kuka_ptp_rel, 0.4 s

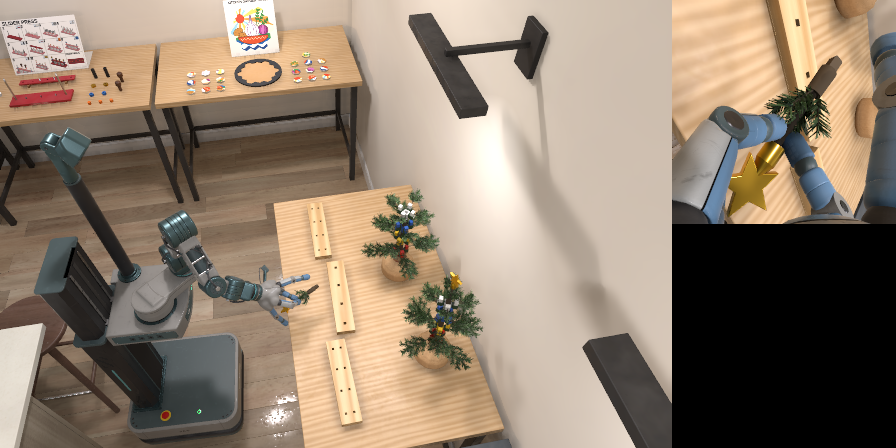R joints -44 98 17 134 -44 -2 12, 583 -55 108, 78 9 -62, 38 -85 37, 2, tips 0 -10 157, 98 0 156, 0 11 157, -99 0 156. Torso joints 593. Base. Camera 638 -983 1665, 7 63 -77, 99 -12 -1

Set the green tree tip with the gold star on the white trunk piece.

PTP_REL {A1 -3.97, A2 -1.36, A3 -2.16, A4 -2.95, A5 3.32, A6 0.14, A7 -22.96}
GRIP(0.0)
